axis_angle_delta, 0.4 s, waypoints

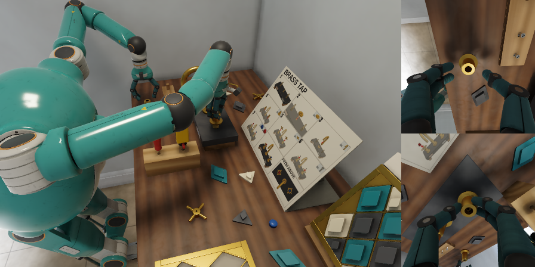R 560 84 130, -2 1 -100, -67 -74 0, 20, tips 0 -20 145, 12 14 146, -12 20 146. L 300 372 68, 0 0 -100, 100 -10 0, 53, tips 0 35 145, 12 -34 146, -12 -34 146. Base. Camera 348 -658 692, 15 74 -65, 98 -21 -2

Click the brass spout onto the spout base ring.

right position: -0.1 0.1 -0.9; gripper: 0.5; thumb: 0.0 2.6 -1.2; index: 0.0 -1.5 -0.6; middle: 0.0 -2.4 -1.0
left position: 0.0 0.0 0.0; gripper: 5.2; thumb: 0.0 0.0 0.0; index: 0.0 0.1 0.0; middle: 0.0 0.0 0.0
base: 0.0 0.0 0.0
